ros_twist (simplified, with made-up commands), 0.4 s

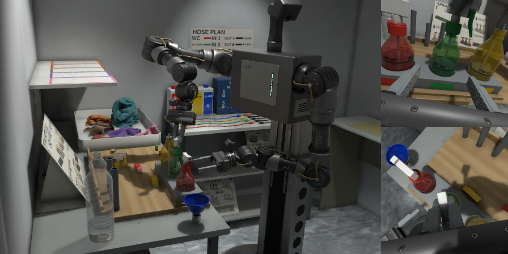R 492 -75 214, 41 29 -86, 58 -82 0, 14. L 409 -36 99, 90 -41 -14, -42 -91 0, 88. Base. Camera 1287 1106 695, -56 -77 -29, -81 58 2

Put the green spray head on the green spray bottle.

right_twist: {linear: {x: 0.001, y: 0.000, z: -0.002}, angular: {x: 0.00, y: 0.00, z: 0.00}}
right_gripper: {position: 0.000}
left_twist: {linear: {x: 0.000, y: 0.000, z: 0.000}, angular: {x: 0.00, y: 0.00, z: 0.00}}
left_gripper: {position: 0.088}
cmd_vel: {linear: {x: 0.000, y: 0.000}, angular: {z: 0.000}}
